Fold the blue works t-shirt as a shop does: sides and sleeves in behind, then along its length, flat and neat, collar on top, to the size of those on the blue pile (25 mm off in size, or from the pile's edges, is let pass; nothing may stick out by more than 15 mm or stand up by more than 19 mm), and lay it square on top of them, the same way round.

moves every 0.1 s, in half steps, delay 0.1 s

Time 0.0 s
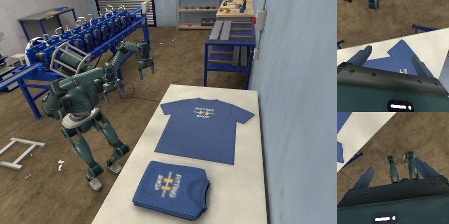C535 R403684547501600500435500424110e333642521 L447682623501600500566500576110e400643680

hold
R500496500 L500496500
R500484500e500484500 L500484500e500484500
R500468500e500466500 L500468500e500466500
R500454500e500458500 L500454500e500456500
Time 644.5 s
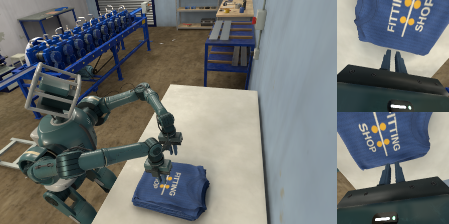C535 R480709404512599497596488473008e408636372 L493709448511599497405512527009e454654518

R555510482497500492500 L557510488497500492500
R552514484497500492500 L552516491497500492500
R548516485498500494493 L549516493499500491492
R540516487498500494500 L540516492498500494500
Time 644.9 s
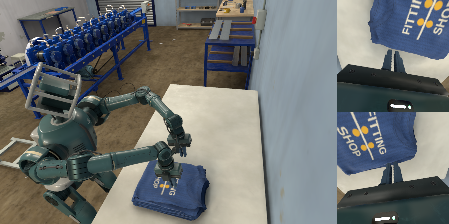C535 R492712400517598495595482473002e414643374 L505712446517598495405517527004e455657512

R532514490498500494500 L534514494498500494500
R518508495 L519506496
L506502498
hold
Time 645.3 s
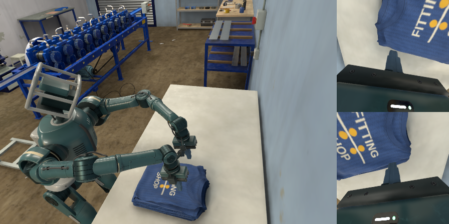C535 R498714398520598494594480473000e417647377 L511714445520598495406521527000e455660508

hold
R508508497 L506508498
R514516495 L512514497
R515524494501500497500e511526498 L517522496499500498500
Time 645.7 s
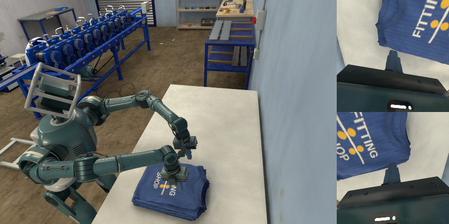C535 R499715398520598494594479473000e417648377 L512715445520598494406521527000e455660507

R517526493e509530496 L517526496
R517530493499500498500e509530503 L517530496
R514534495 L514532495501500497500
R511538498 L512536497
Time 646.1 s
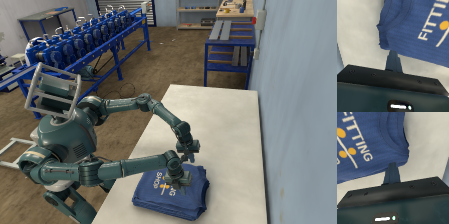C535 R502721396521598494594478474000e419654378 L516721444521598494406522527000e456664504

R508538497 L509536499
R506536498 L506534498
R504534499 L503534498
R502532499 L502530499
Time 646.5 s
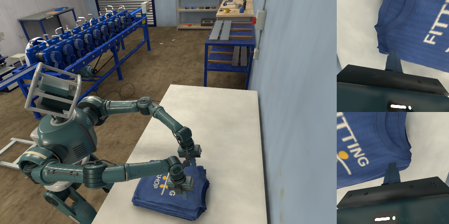C535 R504730396521598494594478474000e421659379 L517729443522597494406522527000e456668502

R502526499 L500526500
R500514500 L500514500
hold
R500500500
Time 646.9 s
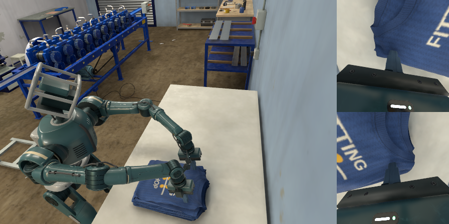C535 R504734396521598494594478474000e422663379 L517733443522597494406523527000e456671502

hold
hold
R500506500 L500506500
R500510500 L500510500
R500508500 L500508500
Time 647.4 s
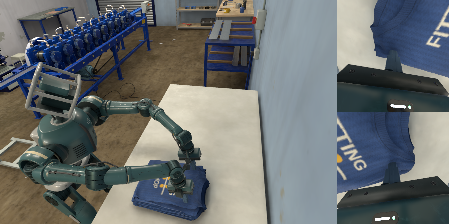C535 R504735396521598494594478474000e422663379 L517734443522597494406523527000e456671502

hold
hold
hold
R500504500 L500504500
R500506500 L500508500
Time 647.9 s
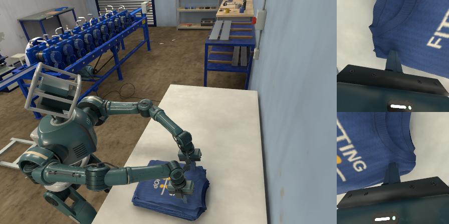C535 R504736396521598494594478474000e422663379 L517735443522597494406523527000e456672502

R500506500
hold
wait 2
R500502500 L500502500
R500506500 L500506500
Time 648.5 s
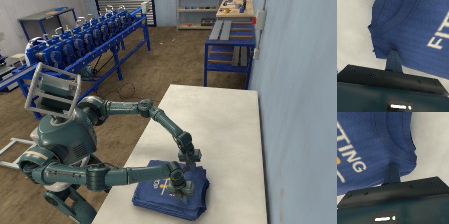C535 R504737396521598494594478474000e422664379 L517736443522597494406523527000e456672502

hold
hold
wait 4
R500504500 L500504500
R500506500 L500506500
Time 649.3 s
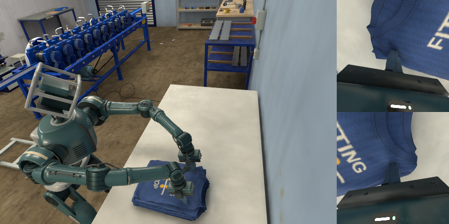C535 R504737396521598494594478474000e422664379 L517737443522597494406523527000e456673502

hold
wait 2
R500506500
R500508500
R500508500
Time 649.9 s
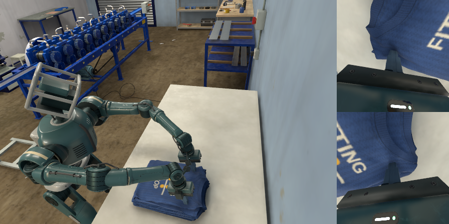C535 R504738396521597494594478474000e422665379 L517737443522597494406523527000e456673502

R500508500500500500500
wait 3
R502506499 L503502498
R505506497500500500500 L505502497
R505506494 L507502495
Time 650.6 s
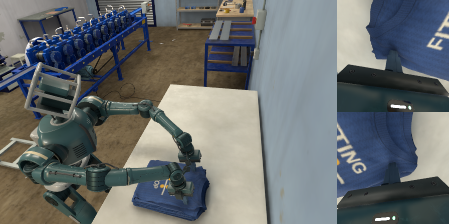C535 R504738396522597494594477473000e422665379 L517737443522597494406523527000e456673501

R507506493 L508502494
R509506492499500498500 L508504494499500498500
R509506492 L508502494
R509506489 L508502494
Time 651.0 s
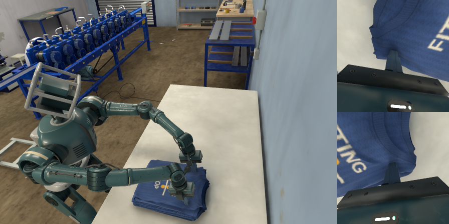C535 R505738395522597494594477474000e423666380 L519737442522597494406523527000e456674499

R509506489 L510504493
R508506490499500498500 L508504494499500498500
R507506493 L507502495
hold
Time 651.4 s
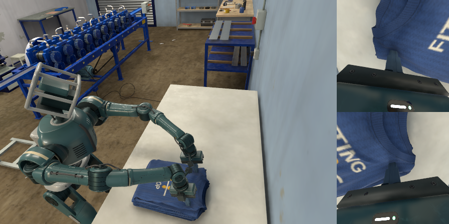C535 R507738394523597494594477474000e423667381 L520737441523597493407524527000e455674497

hold
hold
hold
R501506497 L499502498
R496506498 L496502501
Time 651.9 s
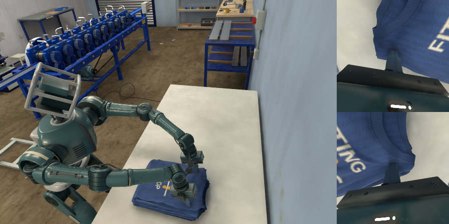C535 R507738393523597494594476474000e423667381 L521737441523597493407524527000e455675497

R492506498 L494502502
R490506500 L491502501
R488506501 L489502502501500502500
R489504502501500502500 L491502504
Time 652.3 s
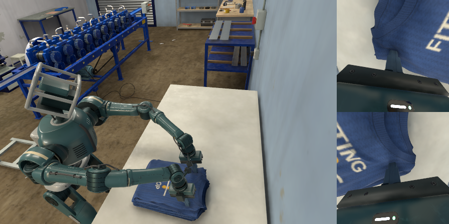C535 R506738393524597493593475474000e422665379 L519737441523597493407524527000e456674499

R489504502501500504500 L492502503
R491502501 L494500502499500503500
R494494502501500504500 L496492501501500504500
R494484502502500506510 L496484501502500506510
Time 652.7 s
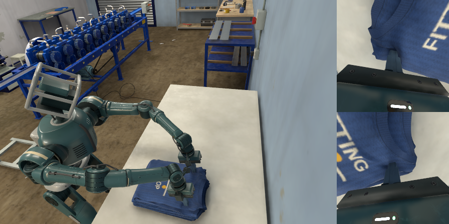C535 R504738394522597494594477474000e422664378 L517737442522597493406523527000e456673500

R494474502503500508508 L496476501502500506508
R496468501503500508513 L497470499502500506510
R497470502503500508500 L496470501503500508500
R495472503503500508516 L493474500504500509514
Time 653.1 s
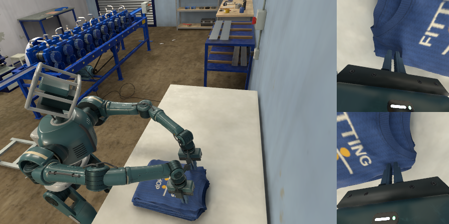C535 R503732394517598495595483474011e422663379 L516731442517598495405518527012e456671499

R492474503503500508500 L492478498504500509500
R491476501502500511510 L491478497502498511510
R492478503502500511500 L489478498504498509500
R492482506504500509509 L489480498504500509509
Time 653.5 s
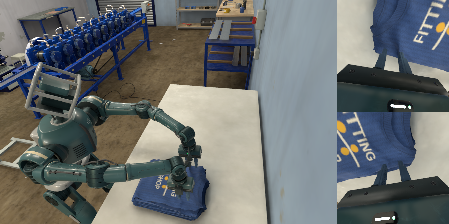C535 R501726395510600497596490473032e423662381 L515726441510600497404510527031e455670494

R491484504503500508500 L489484498501502509500
R491486501503500508500 L491488497501500509500
L494494499
R500498500
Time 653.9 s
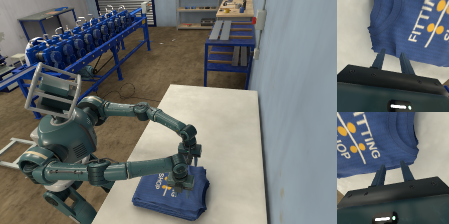C535 R499723395504600500596496473040e423662384 L512723441503600499404503527040e453669490

L501500502
hold
hold
hold
B504500500
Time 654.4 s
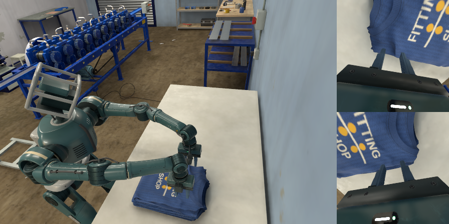C535 R500723395504600500596496473040e423662384 L512723441503600499404503527040e453669489

B517500500
B532500500
B541500500
B540500500
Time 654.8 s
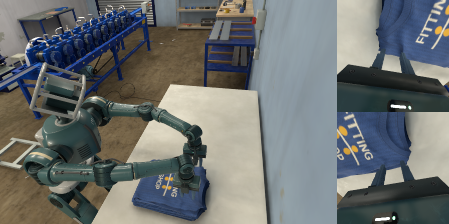C535 R509723393504600500596496473040e430662382 L521723438503600499404504527040e460669488

B530500500
hold
hold
hold
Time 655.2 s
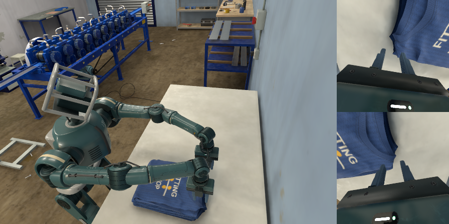C535 R519723390503600500596497473040e443662379 L532723435503600499404503527040e472669484

hold
hold
hold
hold
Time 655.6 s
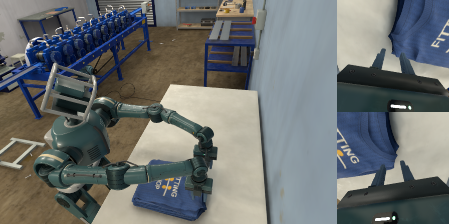C535 R518723390504600500596496473040e442662379 L531723436503600499404503527040e472669484

hold
hold
R502504499 L499502496497500499500
R503510498501500502503 L499504488494500502503
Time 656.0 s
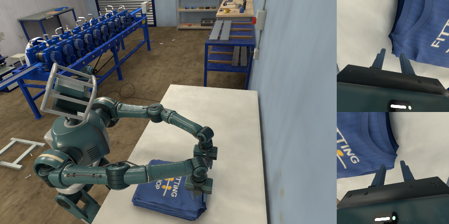C535 R518723390504600500596496473040e442662379 L531723436503600499404503527040e472669484

R505516497 L499508484494500502500
R505518497 L499510481493500500500
R505518497 L499512484491500501500
R506520498 L500516486491500501500
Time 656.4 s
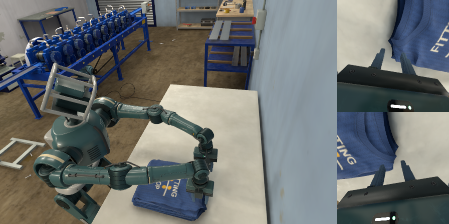C535 R519726389503600500596497473043e443665381 L531725432502600493404504527043e472670484

R506524498499500503500 L501520487493502500500
R503524498 L499522488493502500500
R503524501500500500500 L500524490494500502500
R503524498 L500524493
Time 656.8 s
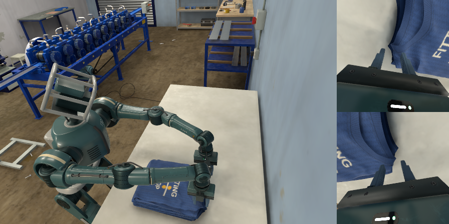C535 R520731389502600500596499473043e444671385 L531729429502599488404505527043e472673484

R503524501 L499526496497500499500
R501522502 L501526497497500499500
R500518500 L502526499498500501500
R502516499 L501522497498500501500
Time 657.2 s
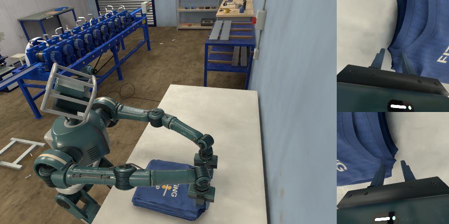C535 R521736389502600500596498473043e445674387 L531735429501599486404505527043e472676483

L499512498
hold
R500500500
L500502500
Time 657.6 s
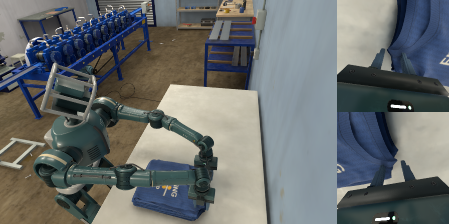C535 R521738389502600500596498473043e445676388 L531737428501599485404505527043e471677483

hold
R500500500500500500496 L500502500500500500496
R498500501 L497502499
R496502501500500500494 L496502501500500500491
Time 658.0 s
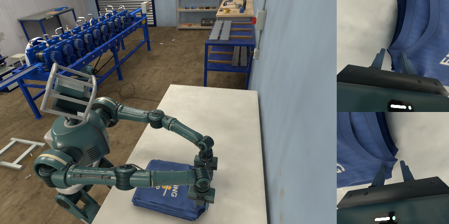C535 R520738389502600500596498473039e445676388 L531737428501599485404505527039e471677483

R496502501 L497502502
R496500501500500500495 L497502502500500500493
R496500501 L496502501
R496500501500500500495 L496502501499500498495
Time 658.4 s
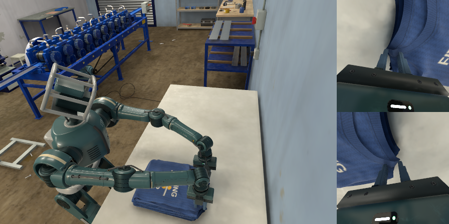C535 R519737389502600500596498473028e444674384 L529737429501599485404505527026e472677485

R494502502 L496502501
R496502501500500500493 L497500502500500500495
R496502501 L496502501
R494500502500500500495 L496502501500500500495
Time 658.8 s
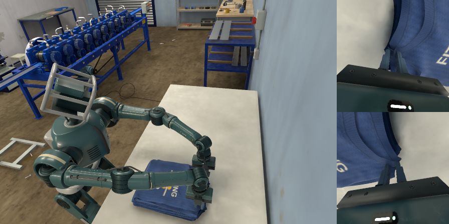C535 R518738390502600500596498473017e444672381 L528737429501599485404505527017e473677488

R494500502 L494502502
R496500501500500500497 L495502503500500500496
R496502501 L496502501
R496500501500500500495 L496502501
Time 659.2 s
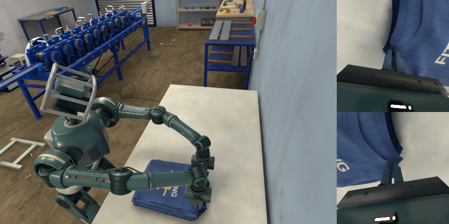C535 R517738390502600500596498473008e443670379 L527737429501599485404505527008e474676490

R494500502 L494502502
R494500502 L494502502
hold
hold
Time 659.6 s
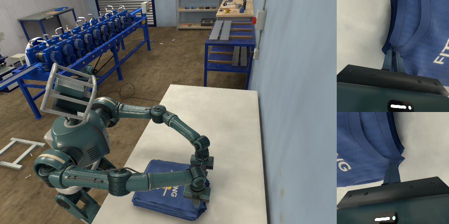C535 R516738390502600500596498473000e442669377 L526737430501599485404505527008e474676491

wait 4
R501498502 L498502501
R501494502502500499507
R503490501
R502488499502500499509
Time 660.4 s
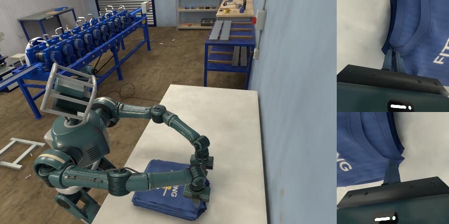C535 R516737391502600501596498473002e442668376 L526737430501599485404505527008e474676492

R503492501
R504496499503500501507
R504498499504500499500
R506498498504500499510
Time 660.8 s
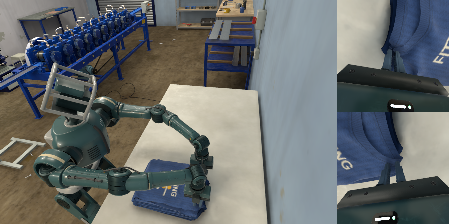C535 R517735390502600502596498473015e442668377 L526737430501599485404505527008e474676492

R509498499506500498500
R512500499506500498511
R512500497505500497500
R512500497506500498508
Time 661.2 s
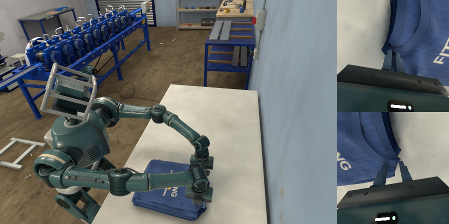C535 R519735390504600506596498473035e443670378 L526737430501599485404505527008e474676492

R511500498506500498500
R509502499
R506500498502500499500
R504502499
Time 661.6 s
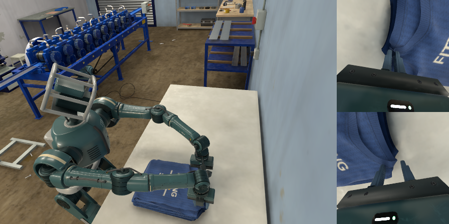C535 R521735390505599510596498473042e443672380 L526737430501599485404505527008e474676492

R503506501
R501510502
R502512499
R502514499501500502500
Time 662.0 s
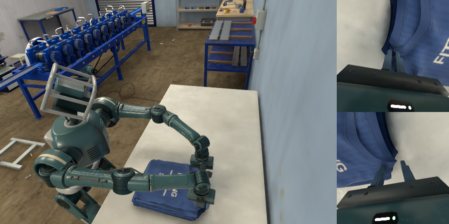C535 R521736390505599510596498473042e444674382 L526737430501599485404505527008e474676492

R502514499
R500512500
hold
hold
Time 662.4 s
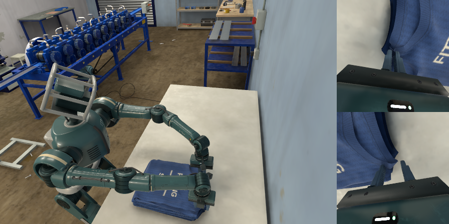C535 R521738389504599511596499473042e444677385 L526737430501599485404505527008e474676492

hold
R500498500
R500492500
R502486499
R500480500 L500502500500500500495
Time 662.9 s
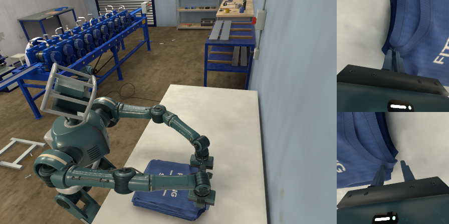C535 R521737389504599511596499473042e444676384 L526737430501599485404505527008e474676492

R497482499
R496490498
R491496494498500504500
R484498491496500508500
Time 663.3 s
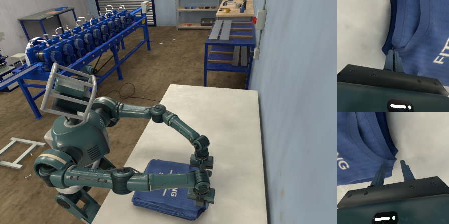C535 R520734389504599510596499473042e444673381 L526737430501599485404505527002e474676492

R482500491497500509500
R482500491497500509500
R487504495496500508500
R493508497497500507500
